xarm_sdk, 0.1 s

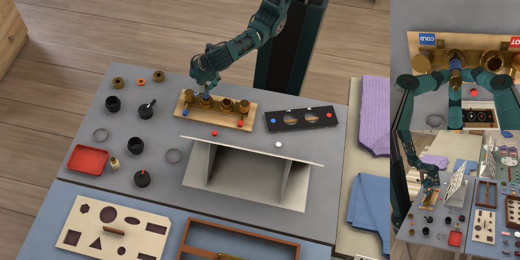R 374 -169 128, -8 -1 -100, 30 95 -3, 11, tips 0 -15 152, 15 8 152, -9 5 151. Base. Camera 1197 227 1321, -46 -25 -85, -43 90 -3
arm.set_servo_cartesian([373.9, -169.2, 127.7, -178.4, -4.1, 162.4])
arm.set_gripper_position(65)
arm.move_thumb(0.0, -15.0, 151.9)
arm.move_index(14.6, 8.4, 151.9)
arm.move_middle(-8.7, 5.0, 151.2)
base.move(0.0, 0.0, 0.0)

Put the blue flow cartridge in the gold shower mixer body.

arm.set_servo_cartesian([374.1, -169.4, 122.8, -178.4, -4.2, 162.5])
arm.set_gripper_position(0)
arm.move_thumb(0.0, -3.3, 145.9)
arm.move_index(-3.4, 0.4, 141.9)
arm.move_middle(2.3, -1.0, 144.2)
